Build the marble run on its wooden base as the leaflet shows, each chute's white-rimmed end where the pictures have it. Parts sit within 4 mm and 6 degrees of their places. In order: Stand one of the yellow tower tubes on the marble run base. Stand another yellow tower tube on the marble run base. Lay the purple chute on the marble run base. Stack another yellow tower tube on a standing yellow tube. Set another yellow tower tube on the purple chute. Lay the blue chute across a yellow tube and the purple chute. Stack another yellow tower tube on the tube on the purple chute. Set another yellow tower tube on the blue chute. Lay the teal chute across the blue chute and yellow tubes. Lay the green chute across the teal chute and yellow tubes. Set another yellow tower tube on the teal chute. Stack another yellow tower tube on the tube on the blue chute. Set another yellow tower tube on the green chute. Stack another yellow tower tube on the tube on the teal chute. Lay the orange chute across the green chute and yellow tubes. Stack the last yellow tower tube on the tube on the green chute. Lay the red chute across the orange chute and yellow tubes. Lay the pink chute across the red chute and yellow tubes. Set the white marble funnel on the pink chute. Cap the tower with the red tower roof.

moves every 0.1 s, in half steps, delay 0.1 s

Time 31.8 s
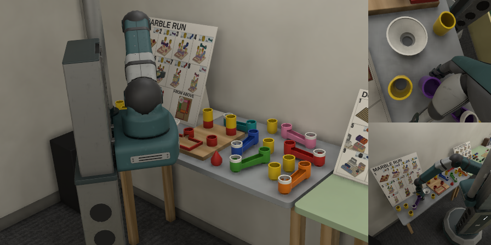C524 R451700739514580558482560422096t515490624i521604625m504605625e453588662

hold
R500482498
R500460498
R500442500
R500440502500502500500
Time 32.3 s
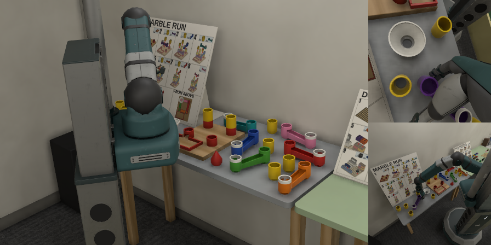C524 R451694739514580559482560422096t515490624i521604625m504605625e453585660

R502452502504514500500
R504470500506528501500
R504486500510544503500
R504496498512558503500
R502502498513566505500
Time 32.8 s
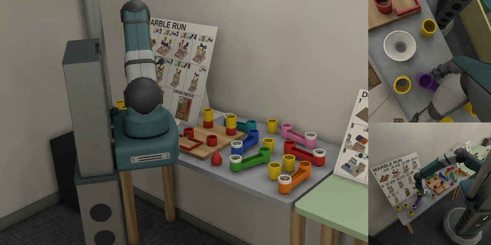C524 R452684739527577558462564433096t515490624i521604625m504605625e454578656

R500506498513568507500t500508501i500495501m500495500
R498508496513570511500t500514501i500488501m500489500
R496508496515570512500i500488500m500489500
R495510493515568514500t500510500i500490500m500489500
R490510495514568516500t500509500i500490500m500488500
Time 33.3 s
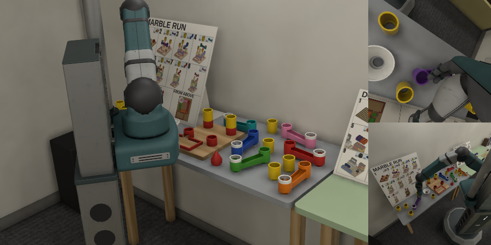C524 R453685738553575541426564478075t515503625i521592626m504594625e454576655

R486510497514568520500t500510500i500489500m500488500
R486510497514568522500t500500499i500501500m500501500
R484512496512568523500t500504500i500499500m500500499
R482512498511566525500i500496500m500495500
R480510500513564526500t500504500i500497500m500495500
